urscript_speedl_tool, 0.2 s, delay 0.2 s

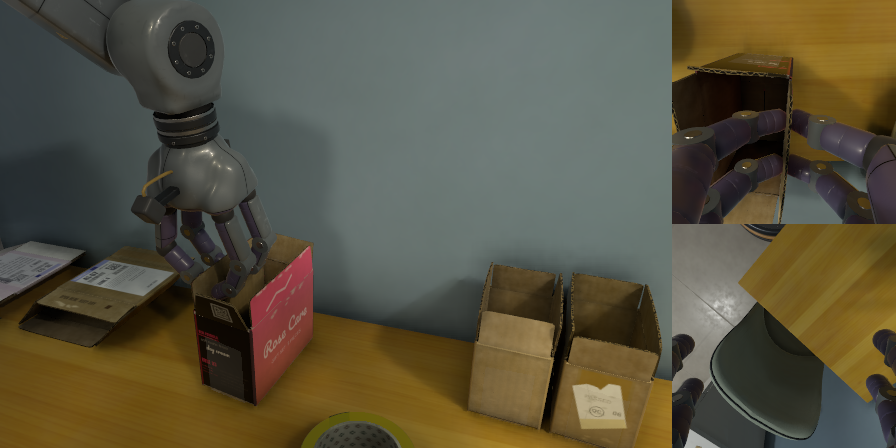R 301 60 13, 0 100 0, -42 0 91, 151, tips 22 -87 176, 22 87 176, -22 87 176, -22 -87 176. L -137 298 515, 6 99 13, -92 0 39, 0, tips 22 11 172, 22 -6 171, -22 -8 171, -22 9 172. Camera 423, -1 41 91, 100 2 0

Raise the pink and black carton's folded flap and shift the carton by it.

speedl(in_tool([0.000, 0.000, 0.000, 0.00, 0.00, 0.00]), a=5) # right
rq_move(0) # right
set_thumb([0.000, 0.000, 0.000]) # right
set_index([0.000, 0.000, 0.000]) # right
set_middle([0.000, 0.000, 0.000]) # right
set_ring([0.000, 0.000, 0.000]) # right
speedl(in_tool([0.001, 0.001, 0.001, 0.00, 0.00, 0.00]), a=5) # left
rq_move(255) # left
set_thumb([0.000, 0.000, 0.000]) # left
set_index([0.000, 0.000, 0.000]) # left
set_middle([0.000, 0.000, 0.000]) # left
set_ring([0.000, 0.000, 0.000]) # left
